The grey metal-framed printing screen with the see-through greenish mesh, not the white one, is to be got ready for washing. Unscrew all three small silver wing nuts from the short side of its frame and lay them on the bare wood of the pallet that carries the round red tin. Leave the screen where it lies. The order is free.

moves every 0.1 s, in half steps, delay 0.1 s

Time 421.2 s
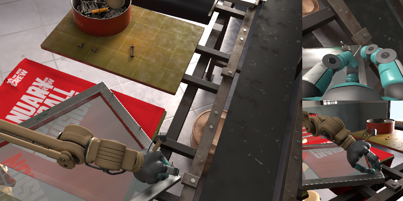C554 R523737357575566511513501401015t500488618i524514620m487507620e379682378

Rt500489500m493504502
Rt500489500m493504502
Rt500486501m493504502
Rt500484502m493504502
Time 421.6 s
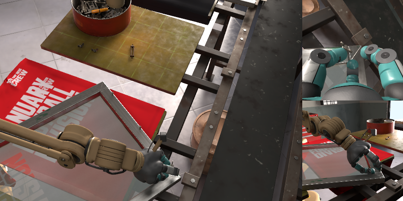C554 R523737358575566511513501401023t500476618i524514620m487507618e379682378

Rt500486502m493504502
Rt500490501m491505503
Rt500495500m489506505
Rm486508507
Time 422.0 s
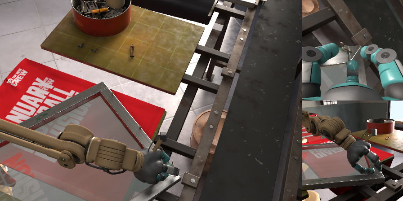C554 R523736358575566511513501401034t500460620i524514620m487508616e379682378

R500502497m486508507
R500494497m486508507
R501486496m486508507
R507484496499510496500m486508506
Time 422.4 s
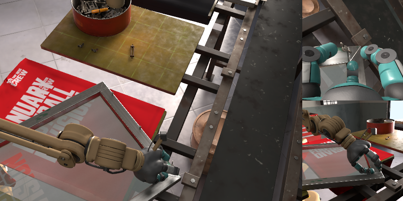C554 R523735357574566511513501401039t500460620i524514620m480511621e379682378

R514488494497522492500m489507505
R515494495496526490500m494503503
R515498495496526490500m498501501
R515502495494526492500
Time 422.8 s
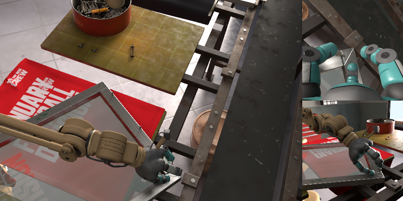C554 R526733356579561496496498400044t500460620i524514620m474515624e379680381

R515506495494526492500
R511512500496516493500
R506518500497506497500
R501518499
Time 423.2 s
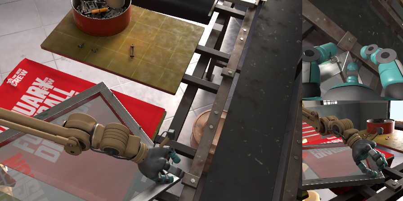C554 R528734355580558484484495401042t500460620i524514620m477513623e380682383

R503518500500498500500
R503514503503484500500
R501512504503468500500
R500512503501460499500
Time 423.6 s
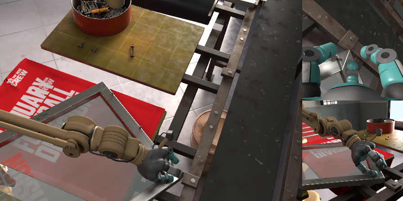C554 R527735356581558493494496400039t500460620i524514620m481511621e380682381

R500512503501458499500
R501510501501458499500
R501510501501458499500t500501500
R500510500501458499500
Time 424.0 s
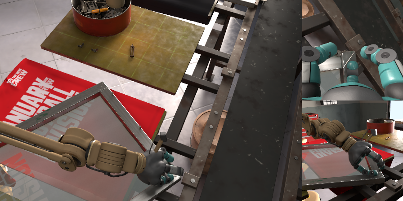C554 R526736357579559516523495403038t500459620i524514620m483510621e380687376

R500508500501460499500t500502499
R501502499t500503499
R503498500501498499500
R497496503501514504500t500501500
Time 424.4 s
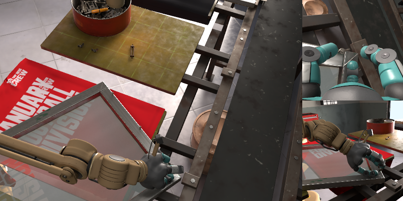C554 R526735357576559528538496408037t500461619i524514620m482510621e381695373

R490498502502526510500
R486502503502532513500t500499501
R486502503502530513500
R492508503502518507500t500499500
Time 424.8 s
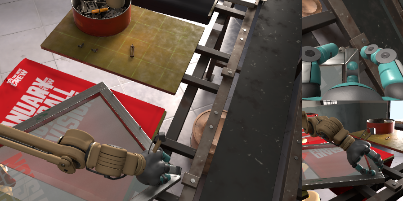C554 R524735357575565513518499402040t500461620i524514620m479512622e379683377

R499514501t500499500
R500512500501502501500
R501510501
hold
